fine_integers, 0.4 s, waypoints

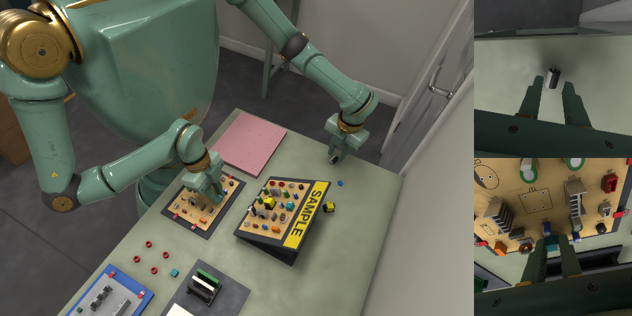R 310 -61 837, 40 8 -91, -21 98 0, 18. L 470 289 841, 0 -1 -100, 100 -6 0, 27. Base. Camera 648 -369 1585, -41 47 -79, 74 67 1
30986,-6118,83738,-2896,27114,592,1817,47003,28867,84069,22805,21582,-108,2731,0,0,0

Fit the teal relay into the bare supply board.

31165,-6253,83586,-2905,27114,601,1353,47022,28846,84064,22808,21584,-108,2731,13,-11,0
